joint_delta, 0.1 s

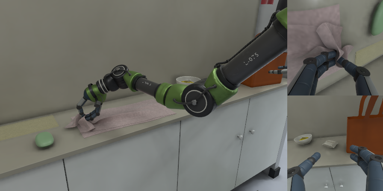R joints 57 -6 117 83 -101 29, 479 -430 152, 97 0 -24, 0 -100 0, 72, tips 0 -45 145, 12 44 147, -12 44 147. L joints 18 35 63 -54 -56 -107, 722 545 41, 29 35 -89, 23 88 42, 0, tips 0 10 146, 12 -6 146, -12 -4 146. Torso joints 596. Camera -109 766 436, 80 -49 -35, -53 -85 -1

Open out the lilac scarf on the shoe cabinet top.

Rt500500500i500500500m500500500 L536503498614556401500t500499499i500501499m500501499
